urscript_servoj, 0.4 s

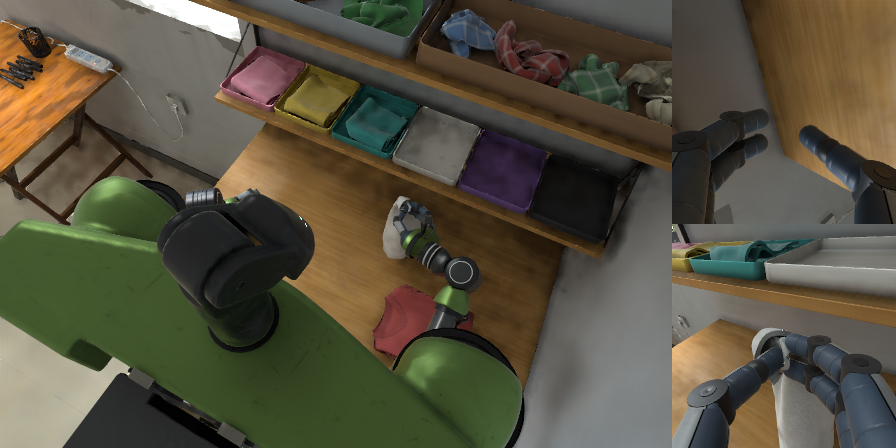R joints 0 -4 116 73 -80 36, 563 -41 1087, 80 53 -27, 55 -83 -1, 0, tips 0 -7 146, 12 9 148, -12 6 147. L joints 36 -14 127 6 -96 -56, 449 369 972, 80 -17 -57, -49 34 -80, 24, tips 0 21 145, 12 -20 146, -12 -20 147. Torso joints 687. Base. Camera -46 -136 2017, 45 22 -86, 46 -89 1
servoj([-0.0048, -0.0730, 2.0319, 1.2750, -1.4025, 0.6248]) # right
rq_move(255) # right
set_thumb([0.000, -0.007, 0.146]) # right
set_index([0.012, 0.009, 0.148]) # right
set_middle([-0.012, 0.006, 0.147]) # right
servoj([0.6315, -0.2417, 2.2175, 0.1095, -1.6790, -0.9711]) # left
rq_move(206) # left
set_thumb([0.000, 0.021, 0.145]) # left
set_index([0.012, -0.020, 0.146]) # left
set_middle([-0.012, -0.020, 0.147]) # left
set_torso([0.687])
set_base([0.000, 0.000, 0.0000])

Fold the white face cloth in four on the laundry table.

servoj([-0.0531, 0.0430, 2.0668, 1.3356, -1.4964, 0.7042]) # right
set_thumb([0.000, 0.013, 0.136]) # right
set_index([0.012, -0.007, 0.140]) # right
set_middle([-0.012, -0.008, 0.140]) # right
rq_move(205) # left
set_thumb([0.000, 0.022, 0.146]) # left
set_base([0.000, 0.000, -0.0002])
